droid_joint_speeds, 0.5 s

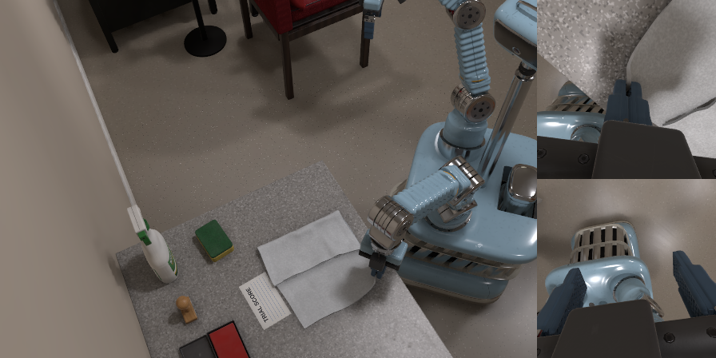R joints -32 13 -10 59 -18 115 15, 425 -202 961, 0 0 -100, 0 -100 0, 94. L joints 43 -1 -10 49 -15 109 21, 210 611 952, 2 11 -99, 99 -13 0, 3. Torso joints 254. Camera 166 1154 2188, 26 -48 -84, -94 -34 -10

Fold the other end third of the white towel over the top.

[0.00, 0.00, 0.00, 0.00, 0.00, 0.00, 0.00, 0.00, -0.11, -0.01, 0.11, -0.05, -0.24, 0.04, -0.10, 0.98, 0.000]
